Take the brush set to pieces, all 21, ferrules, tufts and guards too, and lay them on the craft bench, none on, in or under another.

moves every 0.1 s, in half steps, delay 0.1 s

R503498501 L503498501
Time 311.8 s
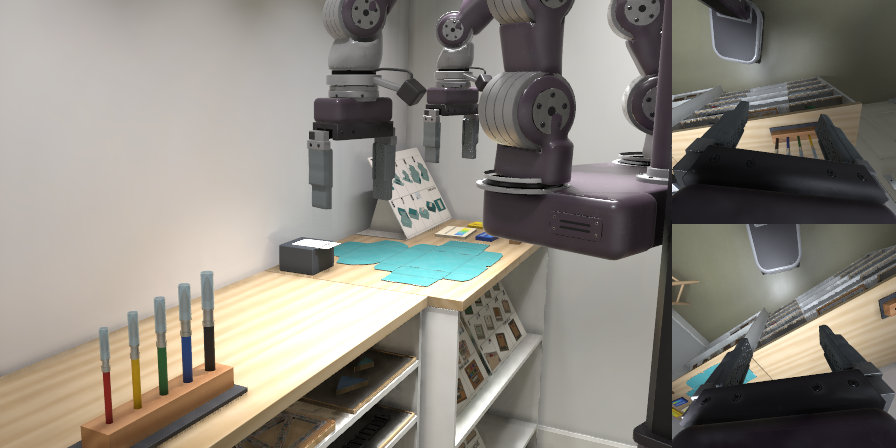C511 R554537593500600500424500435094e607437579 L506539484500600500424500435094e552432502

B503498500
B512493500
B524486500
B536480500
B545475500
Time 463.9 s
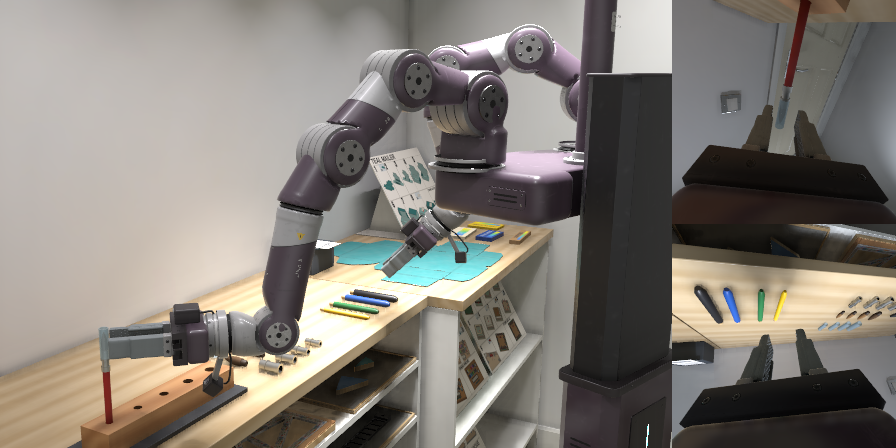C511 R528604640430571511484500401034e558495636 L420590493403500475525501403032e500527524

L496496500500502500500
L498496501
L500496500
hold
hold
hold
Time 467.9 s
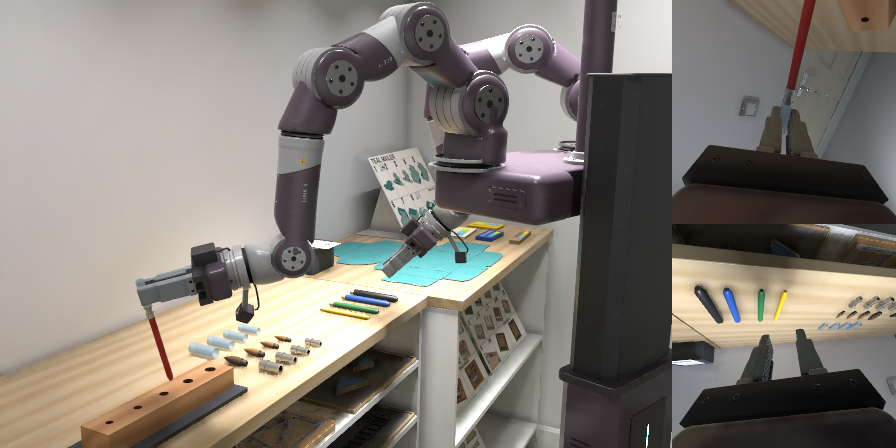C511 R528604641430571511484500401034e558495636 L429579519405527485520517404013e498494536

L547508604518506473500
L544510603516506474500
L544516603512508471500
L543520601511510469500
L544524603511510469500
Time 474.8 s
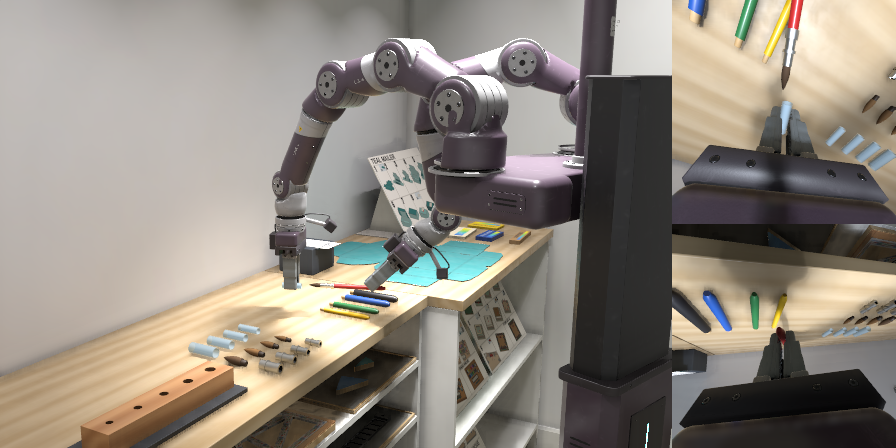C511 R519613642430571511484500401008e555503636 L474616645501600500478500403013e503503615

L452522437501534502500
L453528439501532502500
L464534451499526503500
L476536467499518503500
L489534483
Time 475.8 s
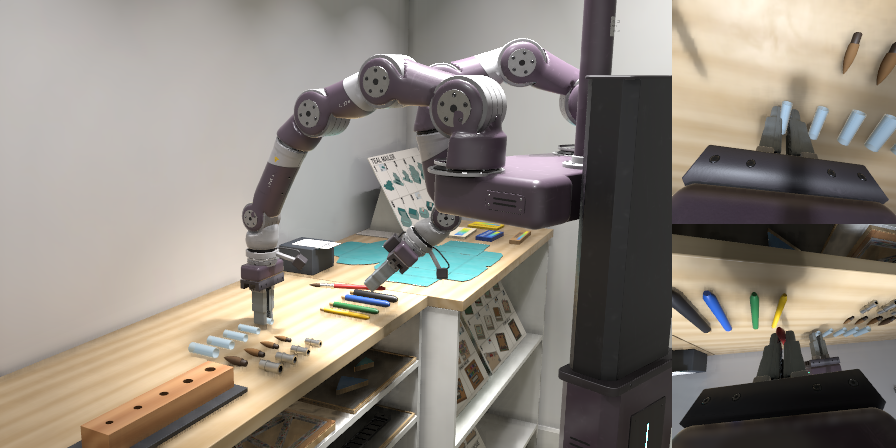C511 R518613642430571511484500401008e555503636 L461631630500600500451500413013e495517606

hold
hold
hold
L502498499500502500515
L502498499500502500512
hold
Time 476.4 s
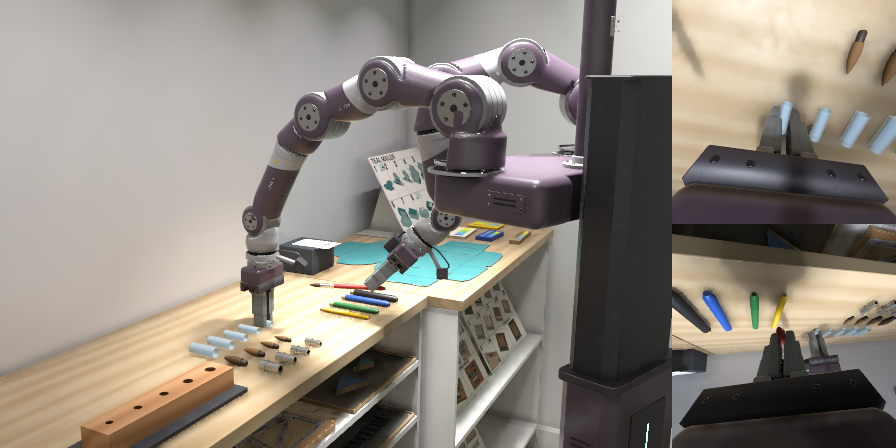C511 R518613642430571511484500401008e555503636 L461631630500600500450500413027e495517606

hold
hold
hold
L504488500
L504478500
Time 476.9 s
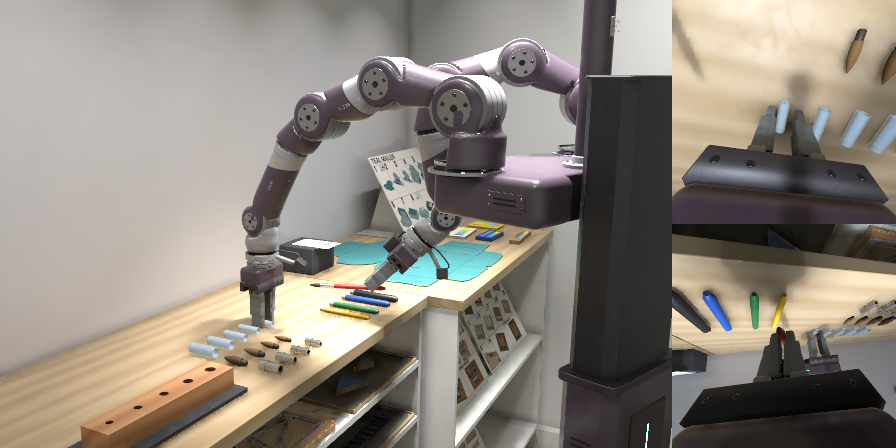C511 R518613642430571511484500401008e555503636 L461631630500600500450500413025e495517606

L503462501
L504448500500498500500
L511438503500496500500
L521436510499494498500
L536436522499488498500
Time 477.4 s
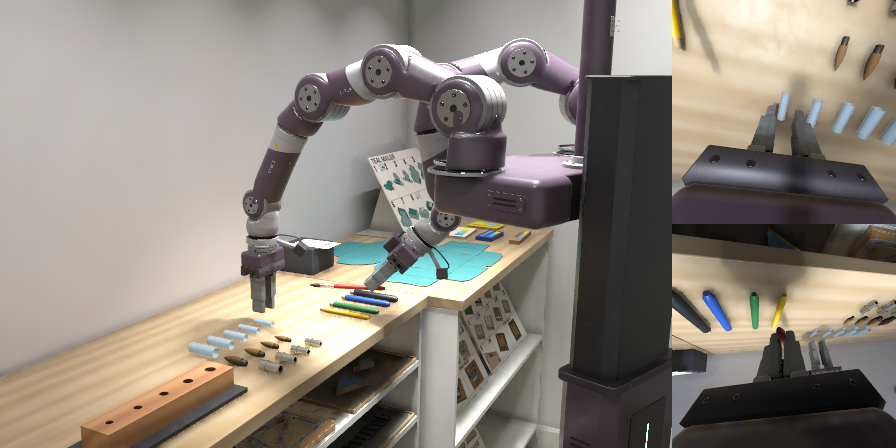C511 R518613642430571511484500401008e555503636 L462620630500600500452500412025e496504607

L551438532500480500500
L562452538500476500500
L568470539500476500500
L570486540499476498500
L568494539499476498500
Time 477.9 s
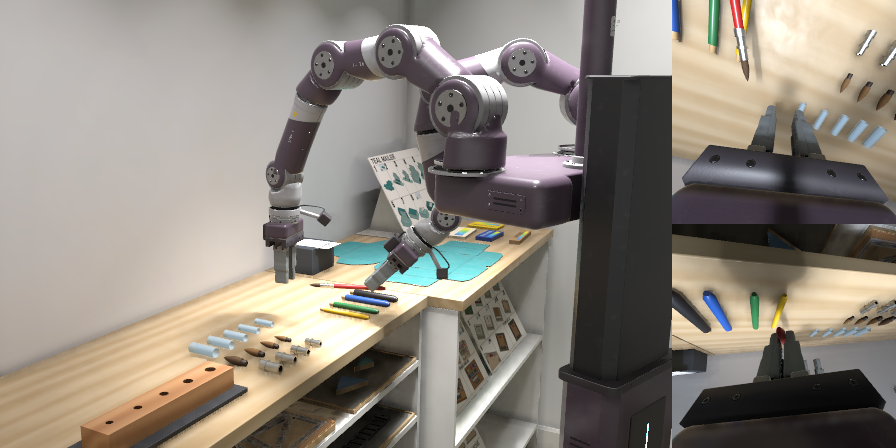C511 R519613642430571511484500401008e555503636 L476608639499600500469500405025e506492613

L559500532499478498500
L547504525502484499500
L528512515502490499500
L513518507
L505524502
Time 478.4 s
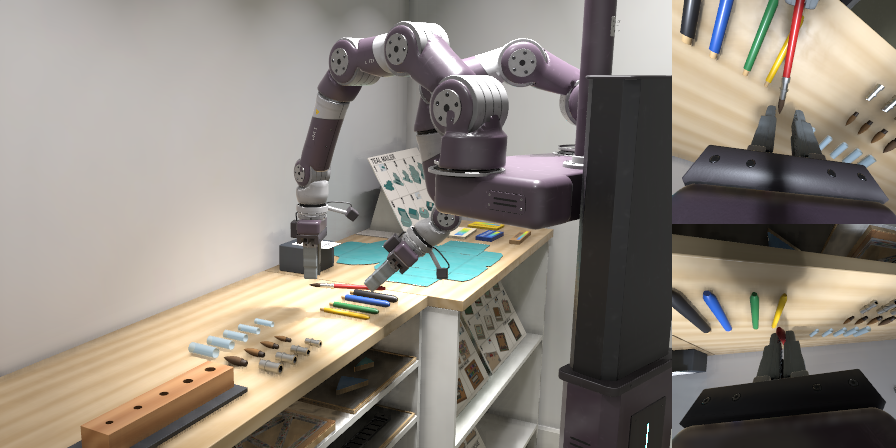C511 R519613642430571511484500401008e555503636 L488610646500600500484500401025e511493618

L504526500
L503518501
L503510501
L503504501
hold
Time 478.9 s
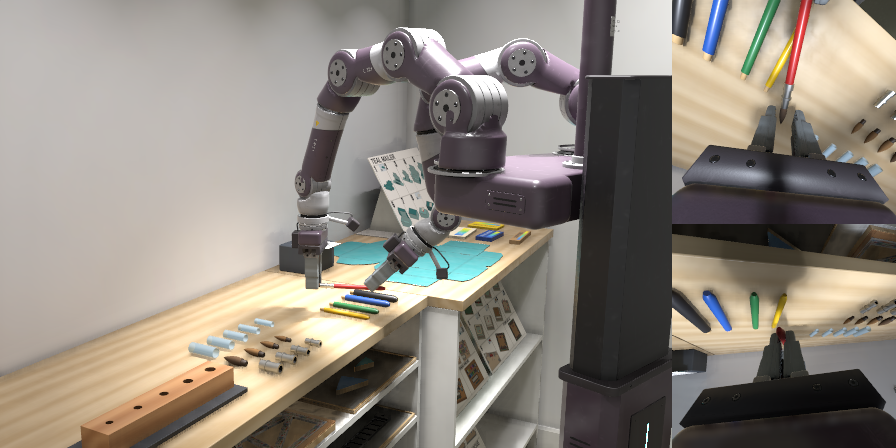C511 R518613642430571511484500401008e555503636 L488615646500600500484500401025e510497619

hold
L502498499500500500495
hold
L502498499500500500495
hold
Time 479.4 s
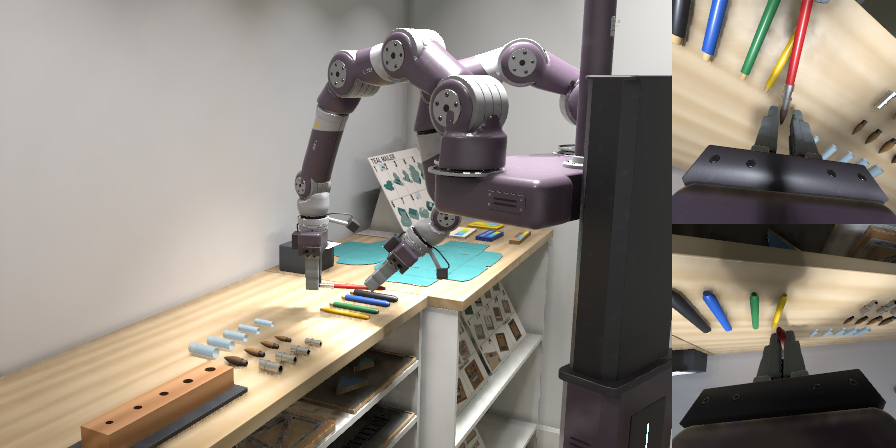C511 R518613642430571511484500401008e555503636 L488615646500600500484500401015e510497619

L504498498500500500495
hold
L504498498500500500497
hold
hold
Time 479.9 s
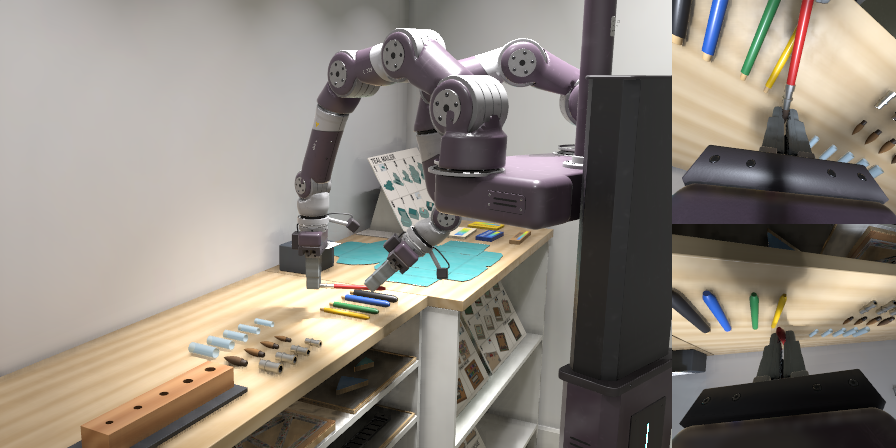C511 R519613642430571511484500401008e555503636 L488615646501600501484501401008e510497619

hold
L500498500
L498496501
L494496501
L491498500
L488498502
L486498503
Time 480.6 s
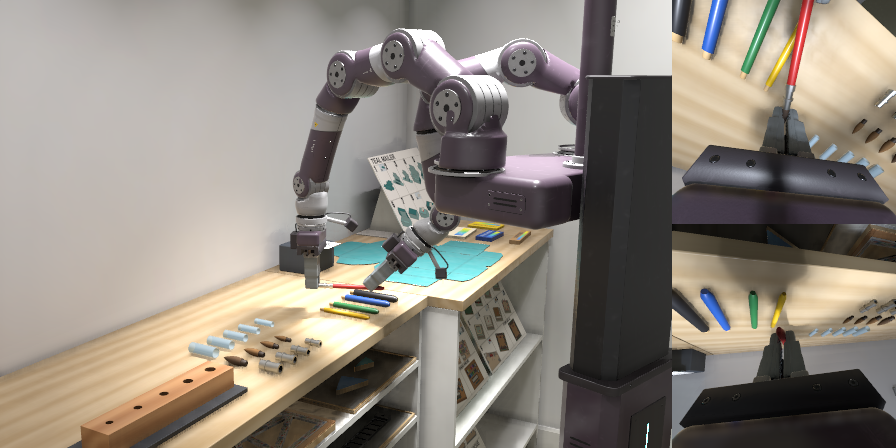C511 R518613642430571511484500401008e555503636 L487615647501600500484501401008e509498619

L486498503
L484498504
L488498502
L491498500
hold
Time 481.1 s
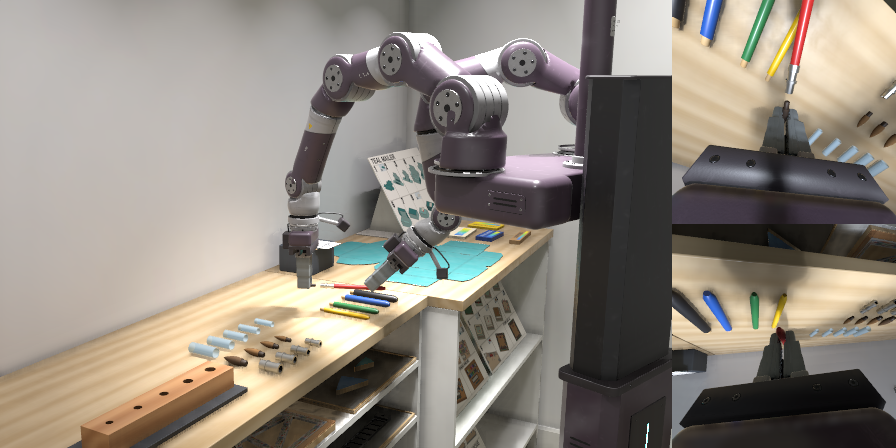C511 R518613642430571511484500401008e555503636 L482615647501600500484501401008e508500618

L500496500
hold
hold
L502502483501506502500
L502506465501512502500
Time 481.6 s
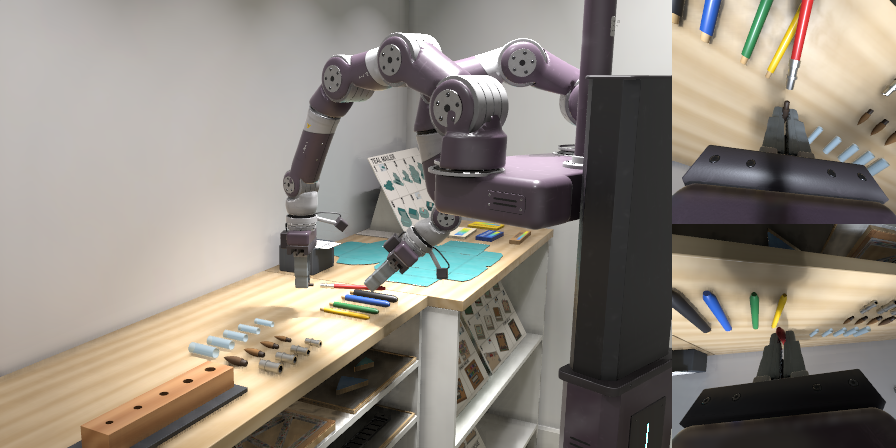C511 R518613642430571511484500401008e555503636 L482615647500600501483501401008e507499618

L496510441500522500500
L493516420500530500500
L492522410498534501500
L493528412498532501500
L495532429500526500500
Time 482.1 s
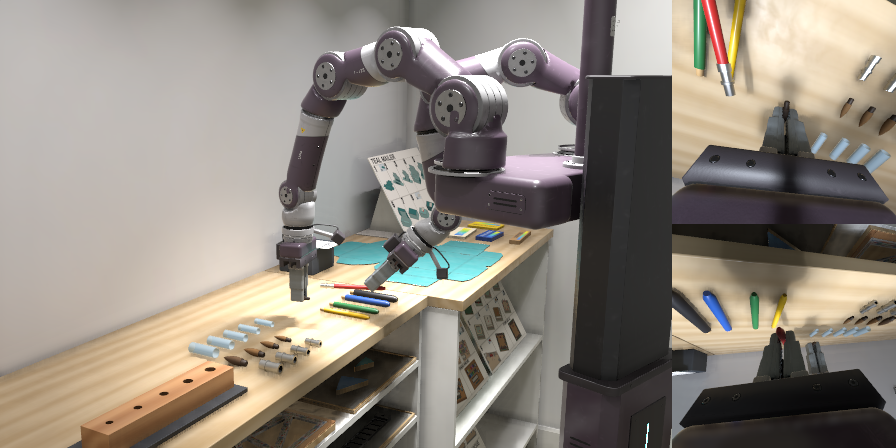C511 R518613642430571511484500401008e555503636 L480620629500600501460501408008e501499609

L498534449500518500500
L501534475
L503530492
L503524501499500503500
L501518502
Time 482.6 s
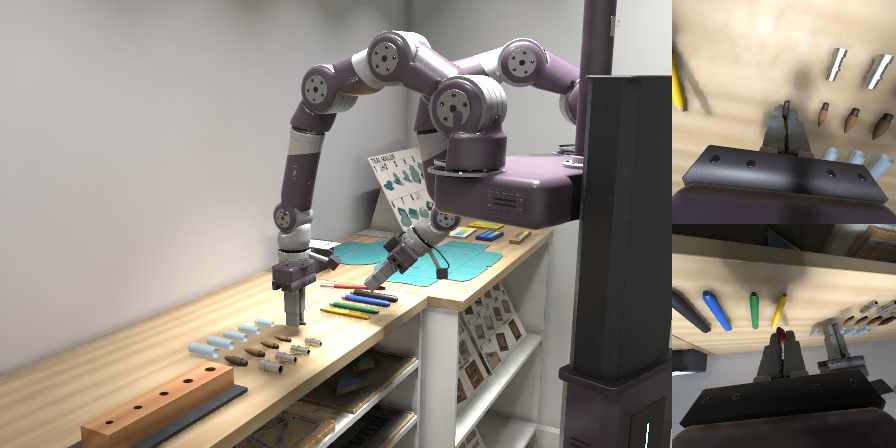C511 R518613642430571511484500401008e555503636 L479629620501600501450501413008e498506606

L502512499
L502504499
hold
hold
L503498501
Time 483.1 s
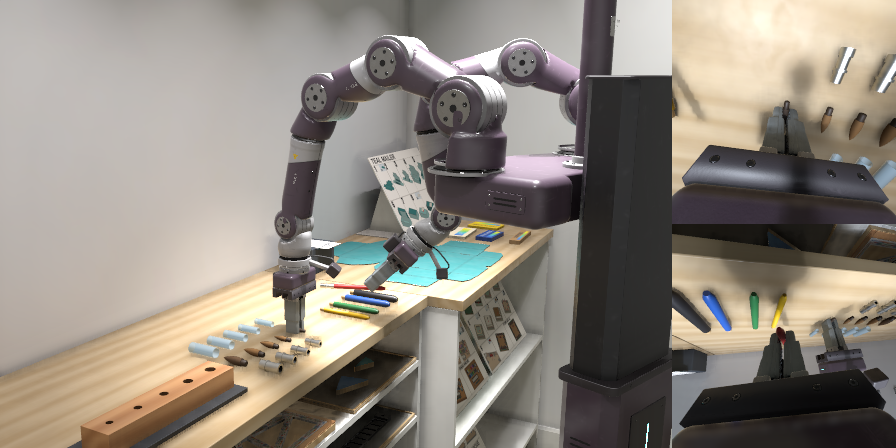C511 R518613642430571511484500401008e555503636 L479632620500600500450500413008e498508606

hold
L503498501500500500512
hold
hold
hold
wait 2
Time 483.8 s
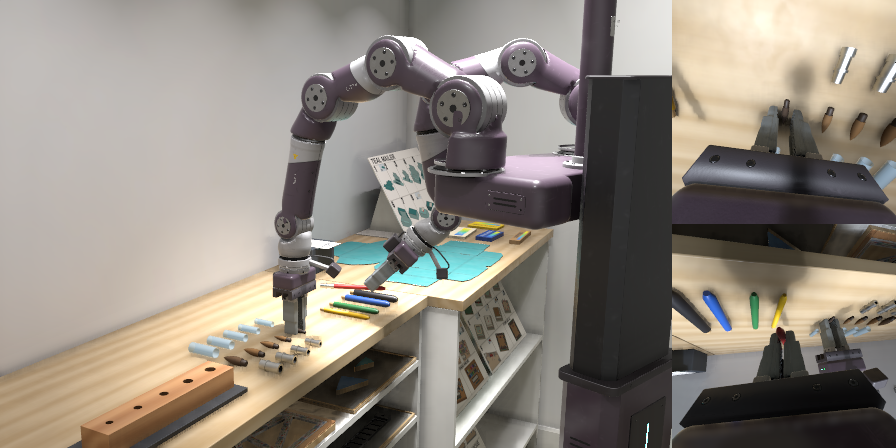C511 R518613642430571511484500401008e555503636 L479632620500600500450500413020e498508606

L504490498
L503478496
L502460499
L501446502
L506438508500498500500
L513436516500492500510
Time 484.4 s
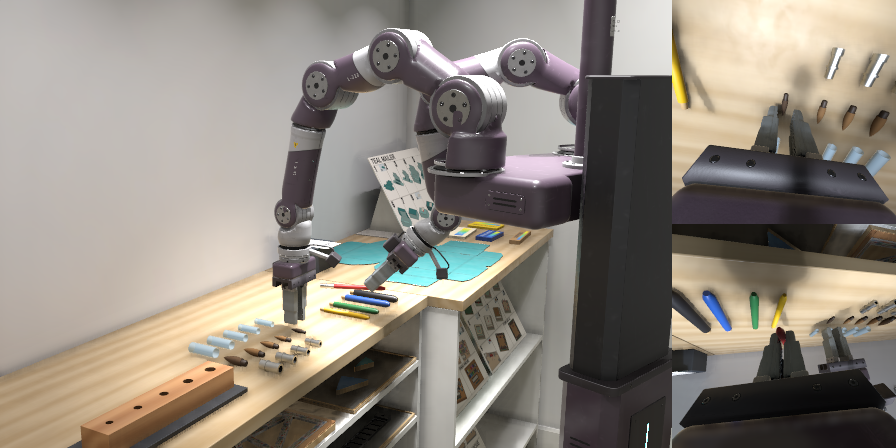C511 R518613642430571511484500401008e555503636 L479623620500600501451500413020e500498605

L525438530499486498500
L533444546499480498500
L538458557499478498500
L542472564500476500500
L543484566500474500500
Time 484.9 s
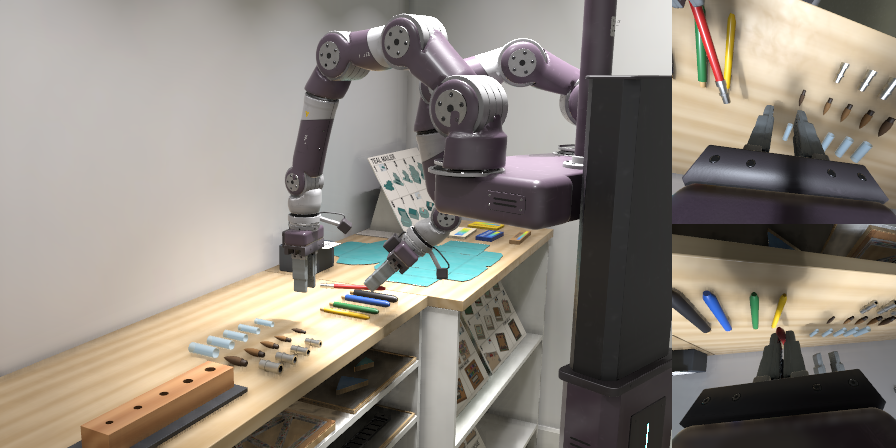C511 R519613642430571511484500401008e555503636 L486609631500600500464500407030e508488612

L543494561500474500500
L540500551501478497500
L531504543502484499500
L520510526502490499500
L512520510
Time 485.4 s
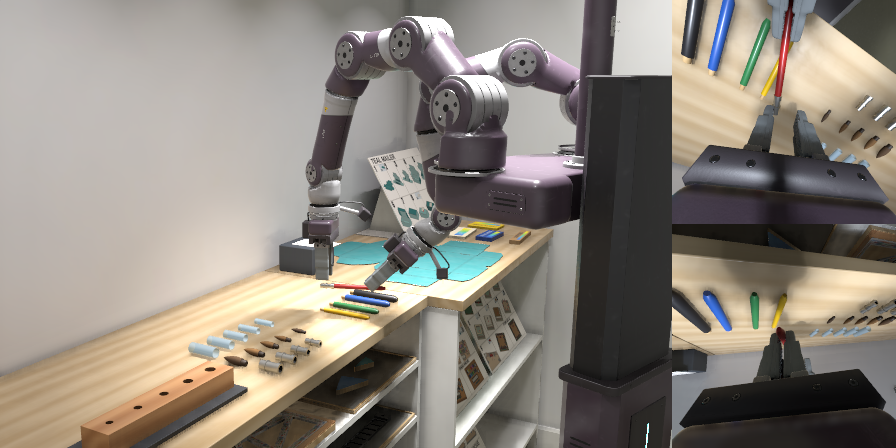C511 R519613642430571511484500401008e555503636 L495609645500600500483500401030e515490619

L504524503
L502526499
L502520499
L504512498
hold
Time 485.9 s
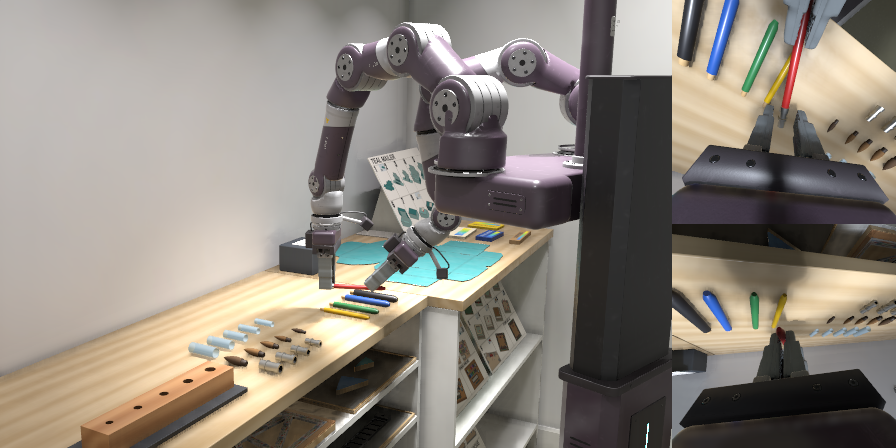C511 R518613642430571511484500401008e555503636 L496615645501600500484501401030e514495620

hold
L503498501
L503498501500500500495
hold
L502498499500500500495
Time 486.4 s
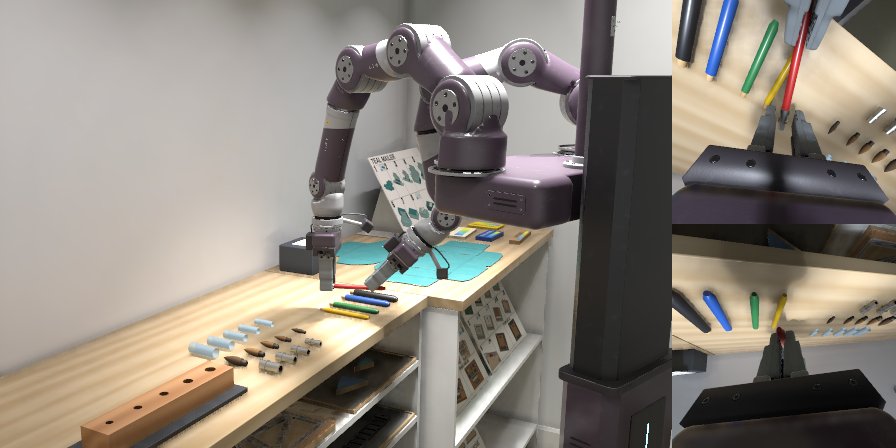C511 R518613642430571511484500401008e555503636 L496615645501600501484501401025e514495620

hold
L502498499500500500495
hold
L502498499501500502495
hold
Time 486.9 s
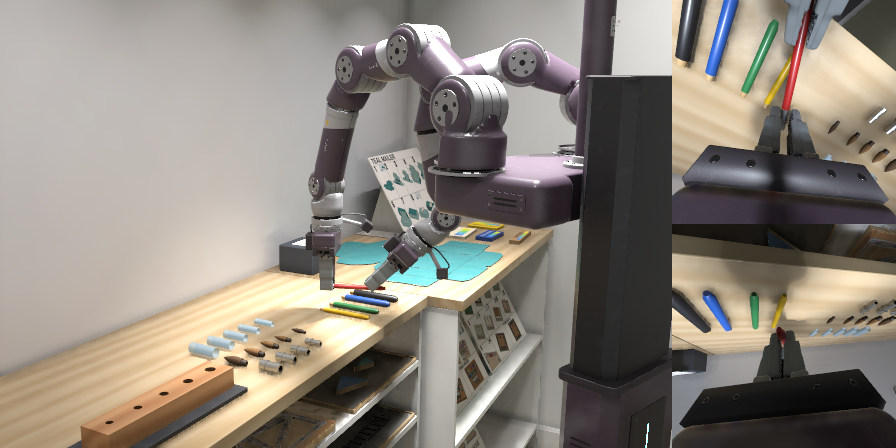C511 R518613642430571511484500401008e555503636 L496615645500600501484501401013e514495620

L504498498498500501496
hold
hold
L502498499
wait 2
L500498500
L497498499
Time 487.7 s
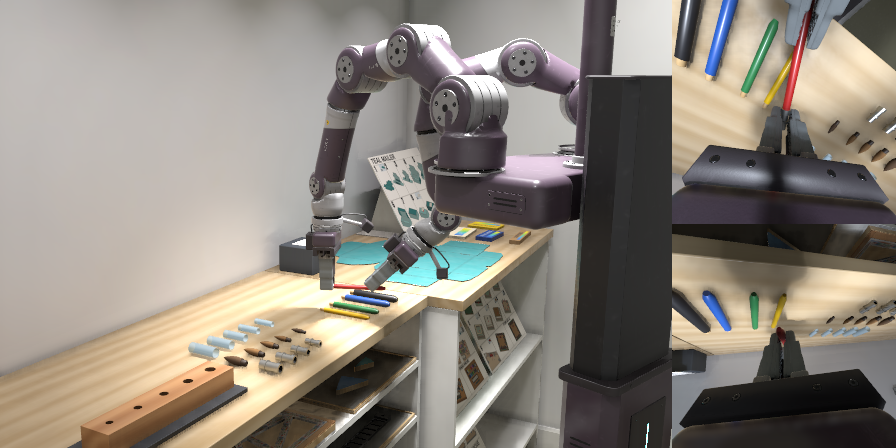C511 R518613642430571511484500401008e555503636 L496615645500600500484500401012e514495620

L494498501
L492498502
L488496502
L484496504
L480496506
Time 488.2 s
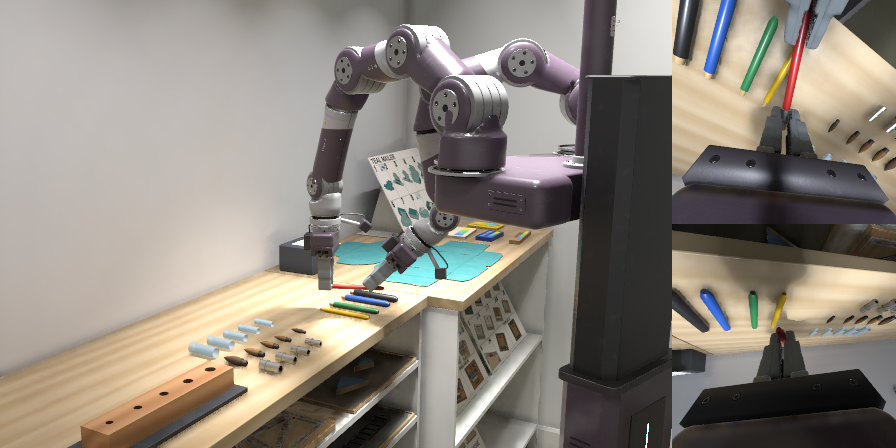C511 R518613642430571511484500401008e555503636 L494615645501600500484500401013e513496620

L483498502
L488498502
L492498502
hold
hold
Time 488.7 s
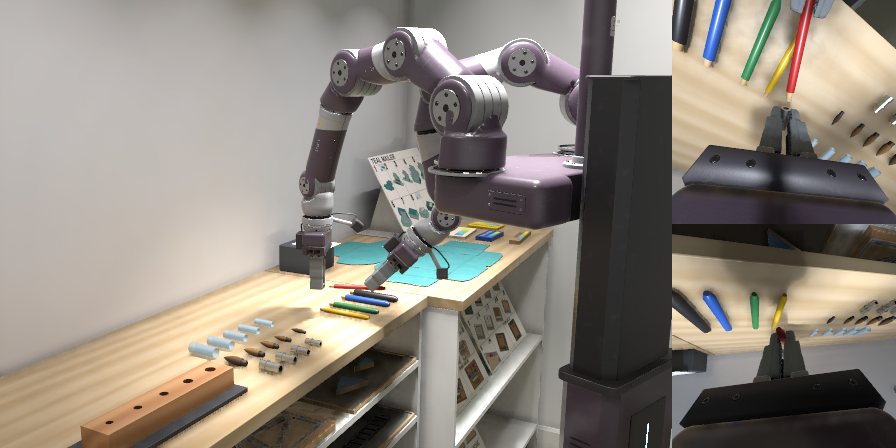C511 R518613642430571511484500401008e555503636 L490615646500600500484500401012e511497620

hold
L500498491500502500500
L499498480500504500500
L497500463500510500500
L497500450500514500500
L495500437500518500500
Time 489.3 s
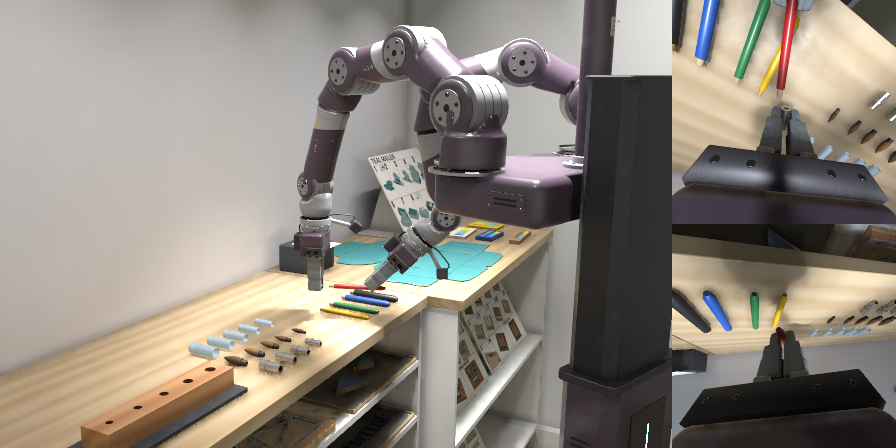C511 R518613642430571511484500401008e555503636 L489615641500600500479500402012e509495616

L495500429500520500500
L500504426500522500500
L508508424498522501500
L515514425498520501500
L520516429499518503500
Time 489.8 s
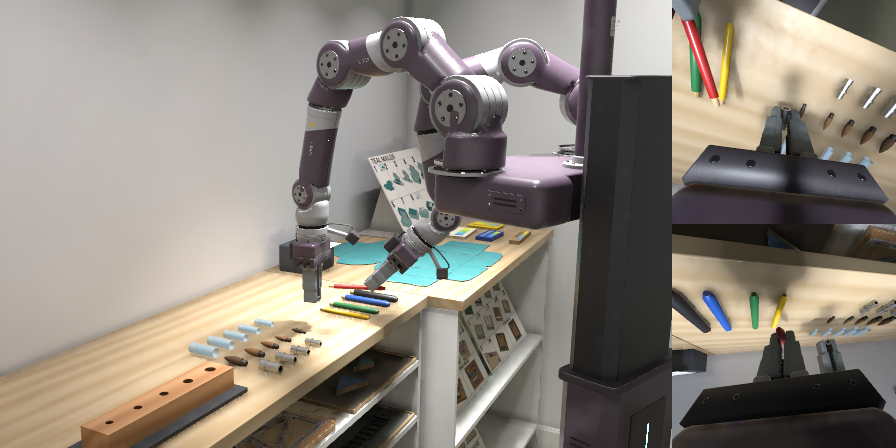C511 R518613642430571511484500401008e555503636 L489617622500600501461501408012e504493607

L525522440500516500500
L526526455500512500500
L525530474500508500500
L522532486
L516532496
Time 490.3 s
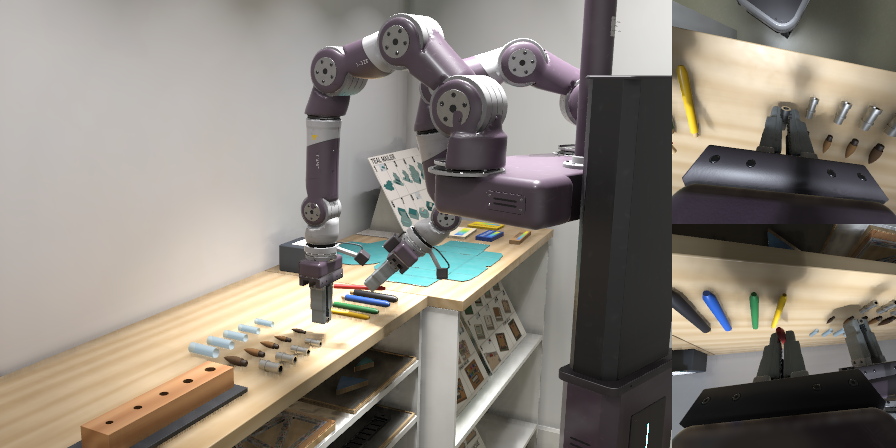C511 R518613642430571511484500401008e555503636 L494624610500600500450500413012e503499603

L509526500
L504520500
L502514499
L502508499
L503504501
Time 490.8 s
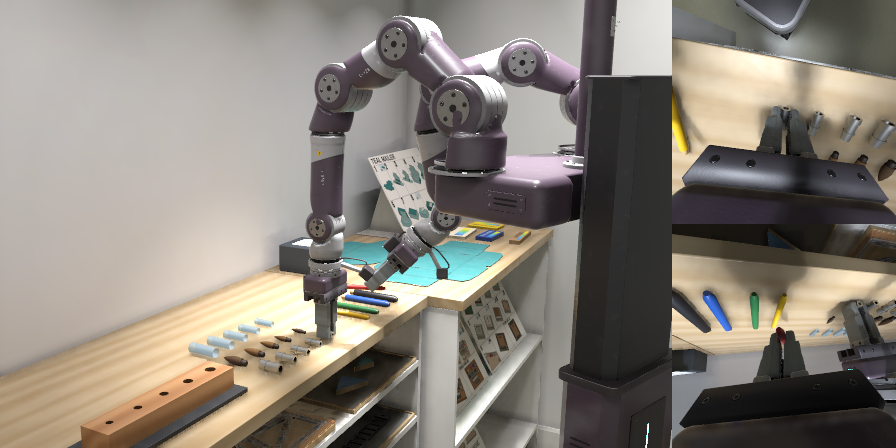C511 R518613642430571511484500401008e555503636 L495631610501600501450501413012e505505602

hold
hold
hold
L502498499500500500514
L502498499500500500511
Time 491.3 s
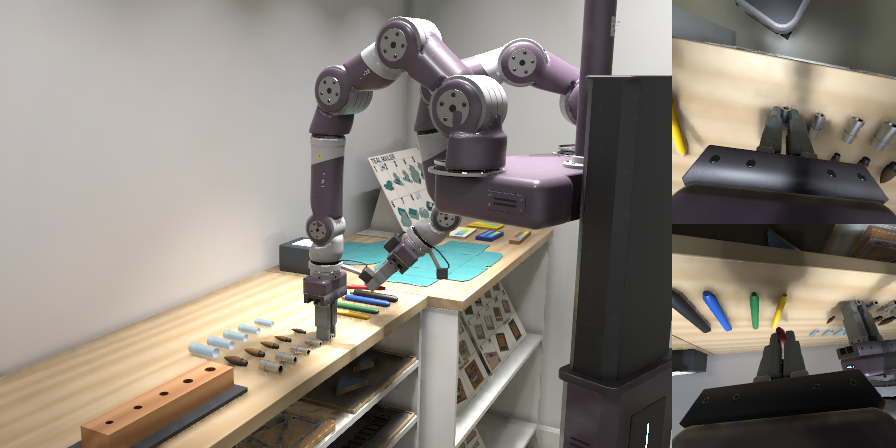C511 R518613642430571511484500401008e555503636 L495631610500600501450501413027e505505602

hold
hold
hold
hold
L504494500
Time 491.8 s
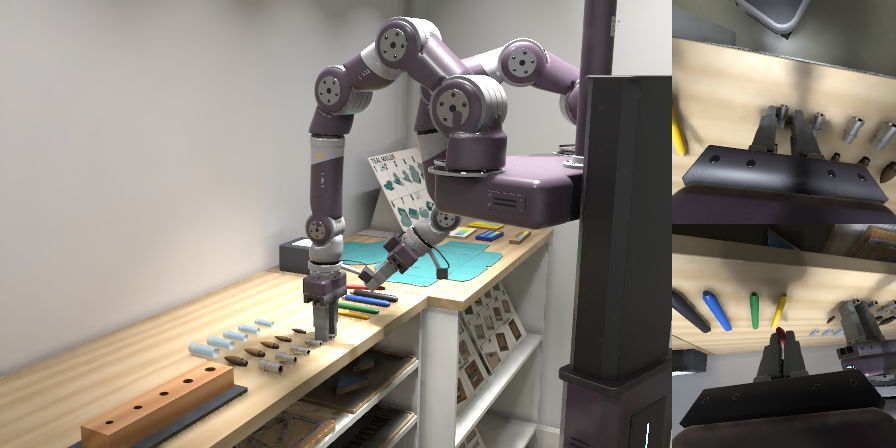C511 R518613642430571511484500401008e555503636 L495631610501600501450501413023e505505602

L504488500
L503478501
L502470499
L501460497
L502450495
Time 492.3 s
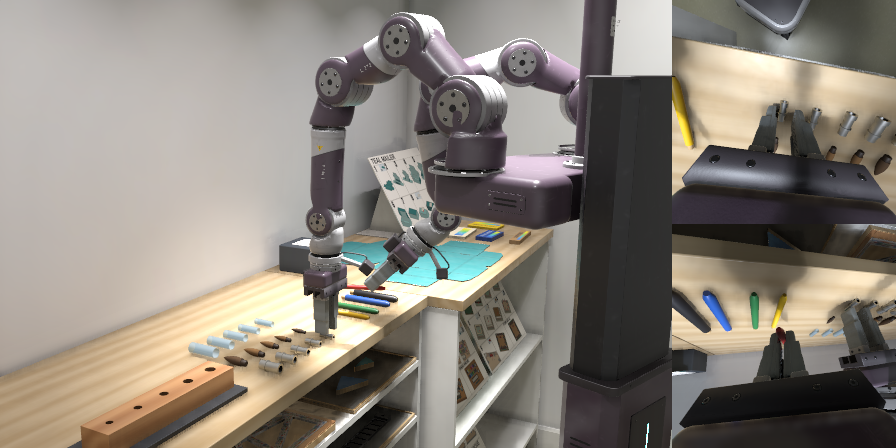C511 R518613642430571511484500401008e555503636 L495625610500600501450501413023e505499602

L495442487
L489438474498500501504
L482436457
L478436444500500500514
L473438435
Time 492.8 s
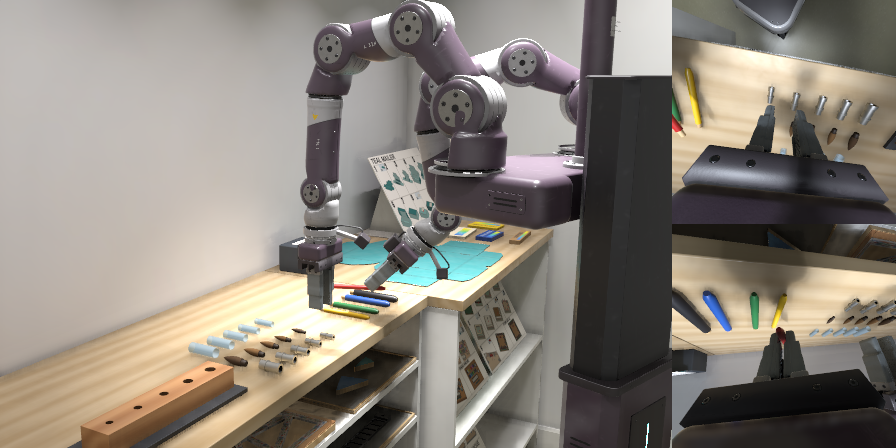C511 R518613642430571511484500401008e555503636 L491609601500600501450500413042e504483594

L470440430499500498517
L468438429
L469438431498500501517
L469440431
L471444432497500499514
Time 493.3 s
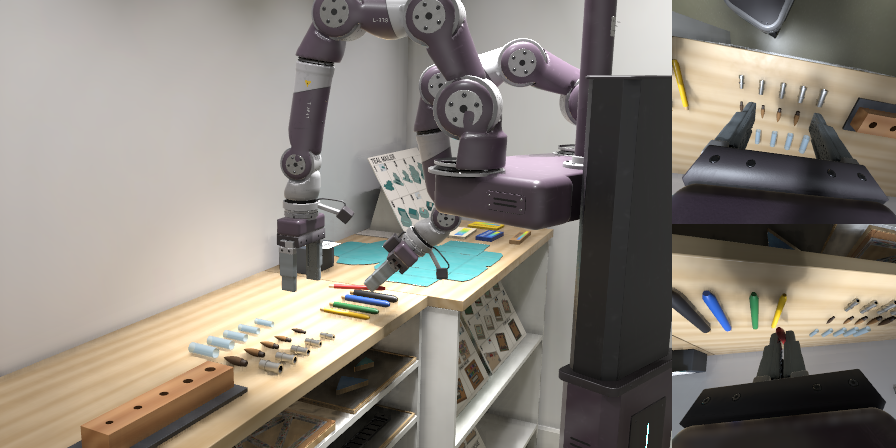C511 R518613642430571511484500401008e555503636 L483593583500600501450501413076e504469577

L475452439
L479462450497500499504
L486474464
L492484480
L497492490
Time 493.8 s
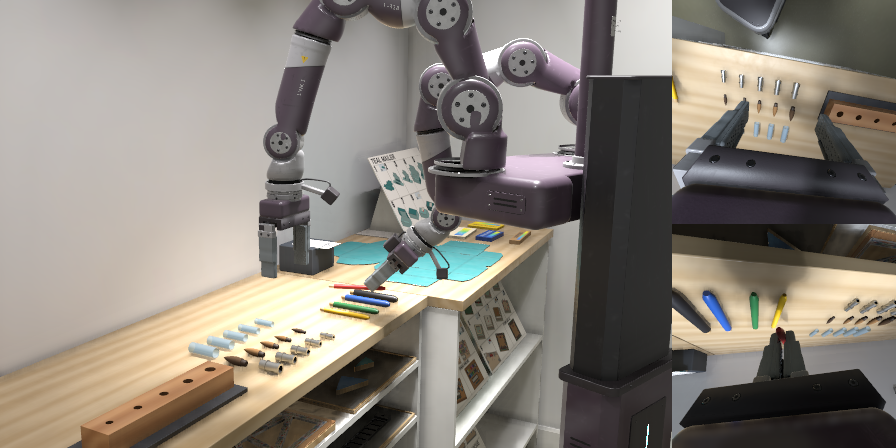C511 R518613642430571511484500401008e555503636 L477585572500600501450501413094e506464568

hold
hold
hold
R494502497500506500500 Le491496500
R484504490500514500500
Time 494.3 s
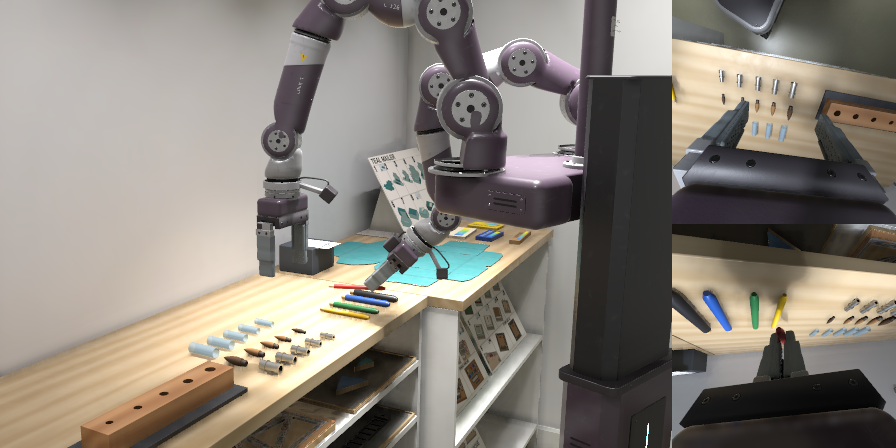C511 R518613642431571512482500402008e555503635 L477584572500600500450500413094e505463568

R472510481500522500500
R465514475499530498500
R461520473501534497500
R461524473501534497500
R470530477499526498500
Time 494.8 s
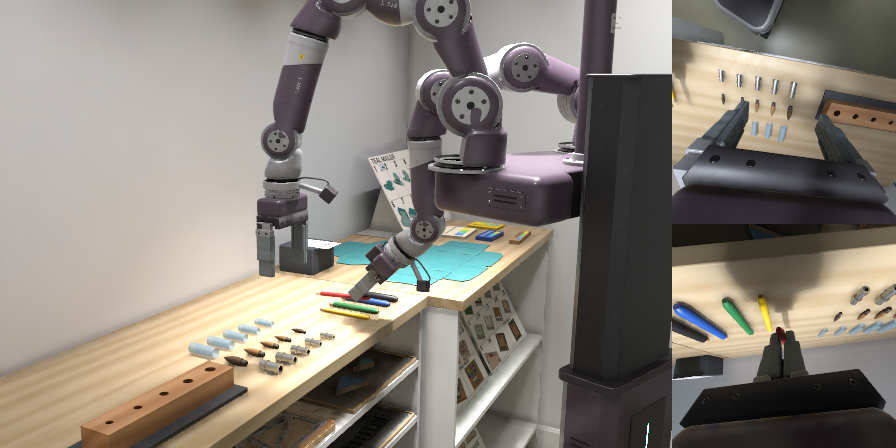C511 R508619636437572530458500409008e553508619 L477585571500600500450500413094e505463568

R479534486497518499500
R490534494
R501530497500502500500
R504524498
R504520500
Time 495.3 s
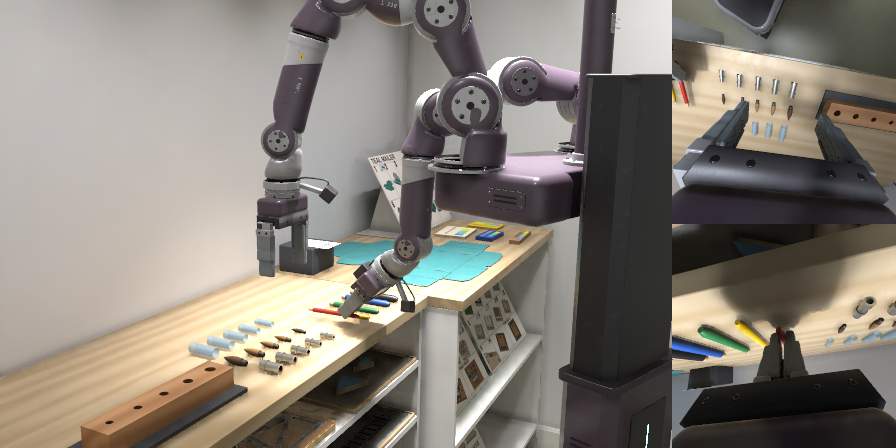C511 R505627634440573534450500413008e552517615 L477585572500600500450500413094e505463569

R502512499
R502506499
hold
hold
hold
R503498501500500500515
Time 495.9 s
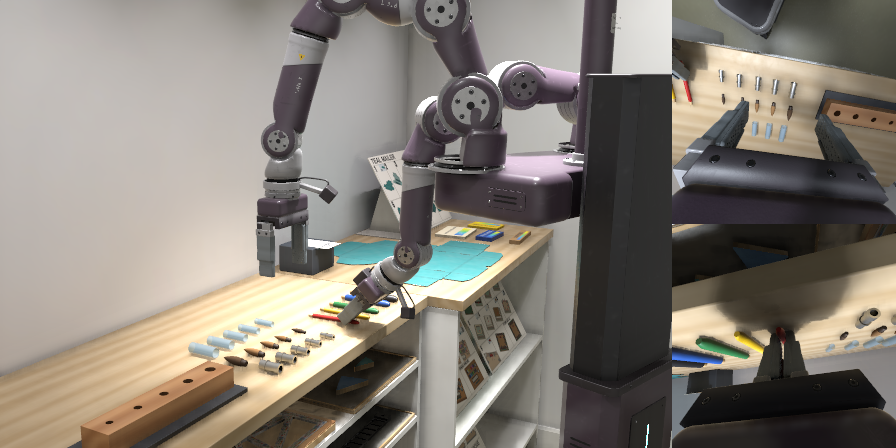C511 R505629634440573534450500413008e553519615 L477585572500600500450500413094e505463568

R503498501500500500512
hold
hold
hold
hold
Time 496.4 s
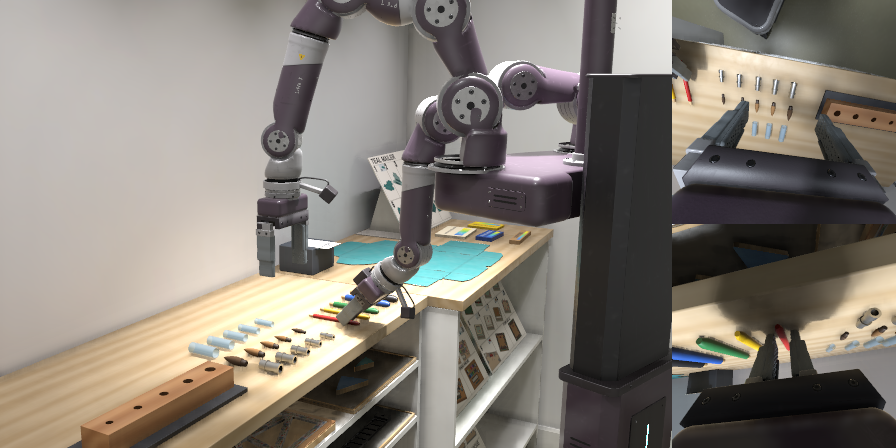C511 R505629634440573534450500413020e553519615 L477585572500600500450500413094e505463568

R504494500
R504488500
R503480501
R503470501
R504460500
R504450500
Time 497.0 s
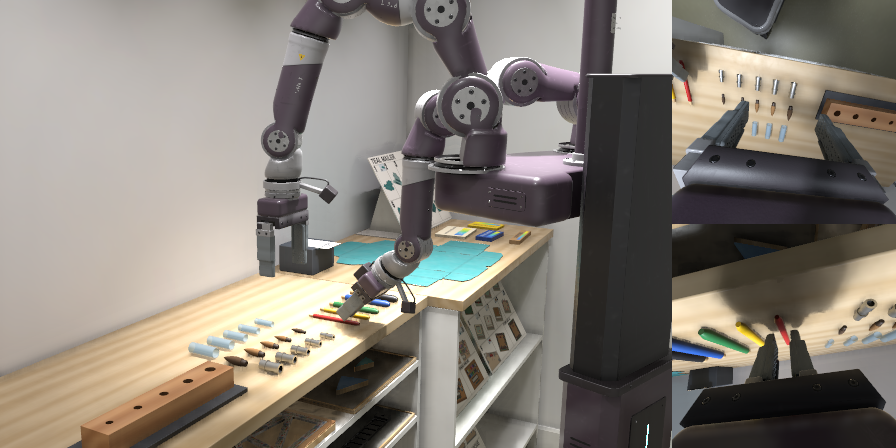C511 R505625634440573534450500413020e552513615 L477585572500600500450500413094e505463568

R505446506
R508446516500500500511
R518446531
R525444543500502500535
R530444554
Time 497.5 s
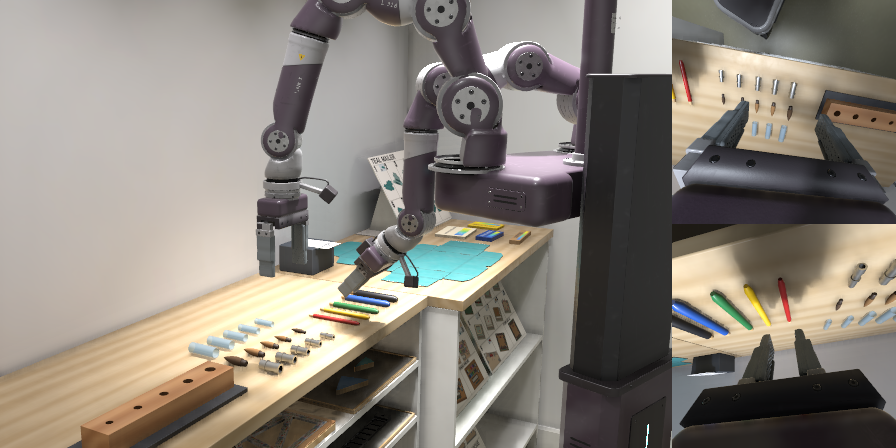C511 R508611638440573534451500413046e554499620 L477585572500600500450500413094e505463568

R535442559503500501526
R538444559
R538446559500500500510
R536456556500502500500
R530466550
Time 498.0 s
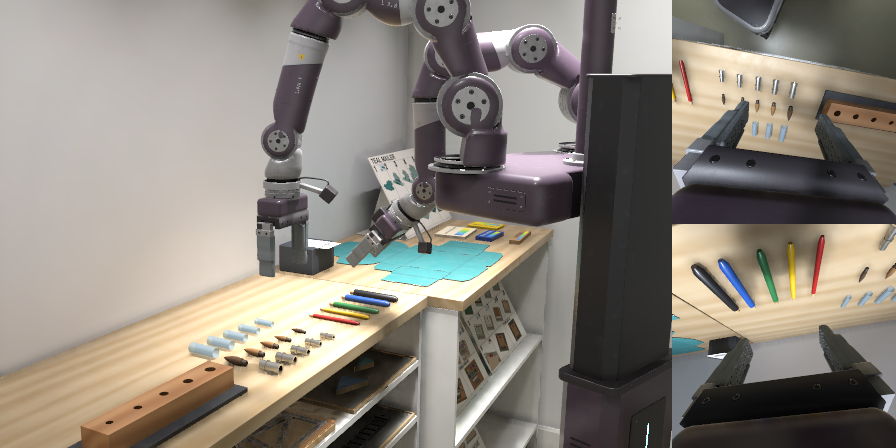C511 R516596653440573534451500413094e559485634 L477585572500600500450500413094e505463568

R523476535
R516484521
R507492510
R504496503
hold
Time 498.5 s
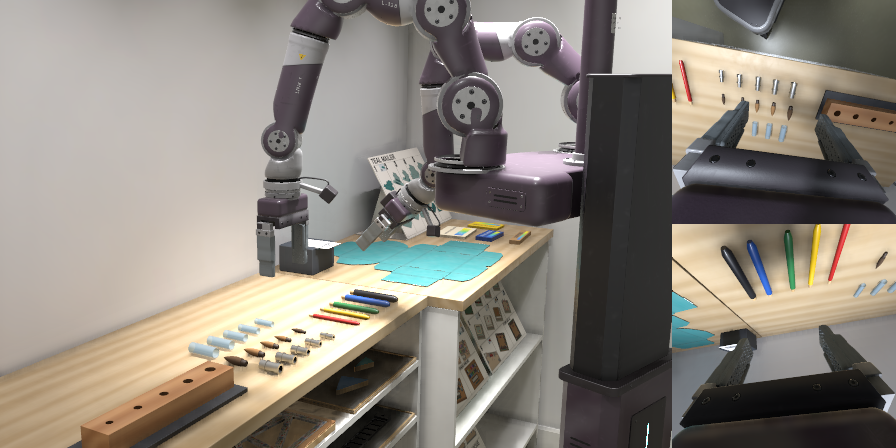C511 R520592660440573534450500413094e561481639 L477585572500600500450500413094e505463568

hold
hold
hold
hold
hold
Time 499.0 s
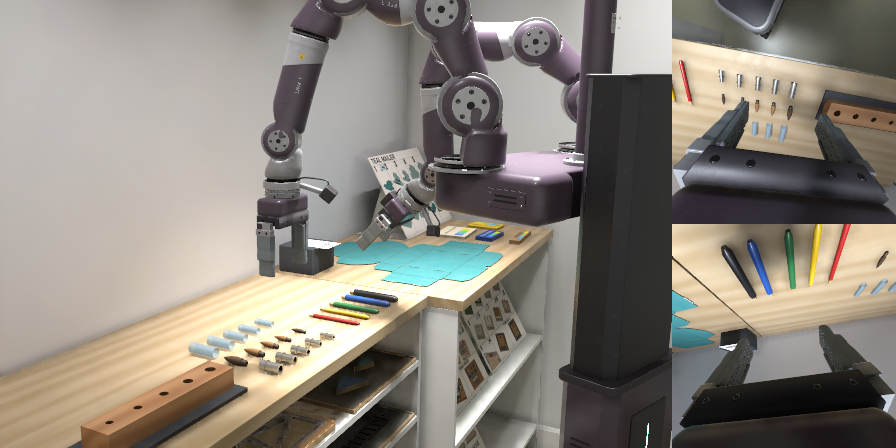C511 R520592660440572534450500413094e561481639 L477585572500600500450500413094e505463568

hold
hold
